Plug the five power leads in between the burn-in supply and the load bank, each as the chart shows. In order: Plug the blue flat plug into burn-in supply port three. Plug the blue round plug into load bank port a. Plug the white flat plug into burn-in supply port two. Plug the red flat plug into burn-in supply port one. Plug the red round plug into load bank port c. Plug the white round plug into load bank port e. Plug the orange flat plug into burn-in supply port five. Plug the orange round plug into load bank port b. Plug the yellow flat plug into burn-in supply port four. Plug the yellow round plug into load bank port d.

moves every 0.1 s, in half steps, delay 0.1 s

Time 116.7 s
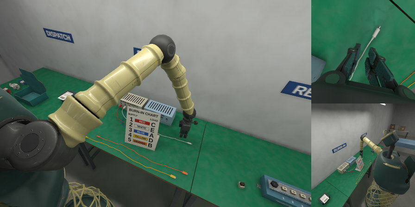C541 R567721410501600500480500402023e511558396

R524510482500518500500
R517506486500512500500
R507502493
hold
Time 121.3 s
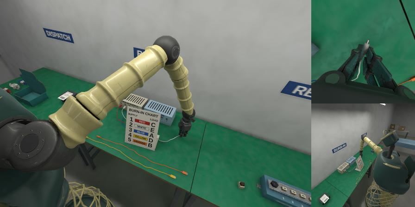C541 R562721415500600500528500404010e513555393

R467496519500468500500
R467496519500468500500
R467496522500466500500
R467498522500466500500
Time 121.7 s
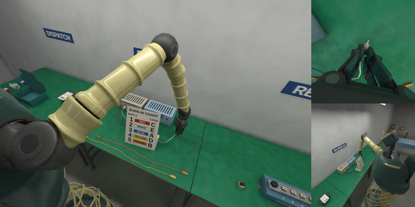C541 R555720419500600500551500414010e511553394

R467500522500468500500
R466502520500468500500
R466502520500466500500
R463502524500466500500
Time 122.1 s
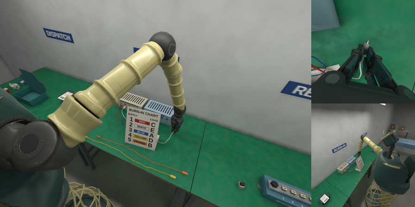C541 R548721424500600500571500430010e509553395

R460502527500468500500
R455504530500468500500
R449506531500468500500
R448506534500472500500
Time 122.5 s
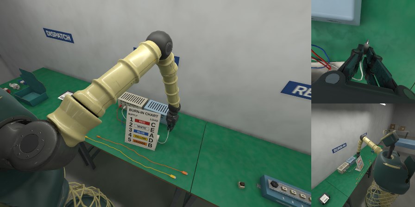C541 R538722430500600500586500449010e505553399

R451506535500480500500
R460506527500488500500
R469506518500492500500
R484504508
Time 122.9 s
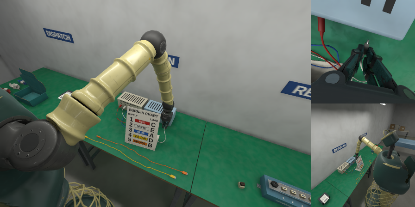C541 R530724437501600500591499459010e500554404

R496500501501498502500
R500498500
hold
hold
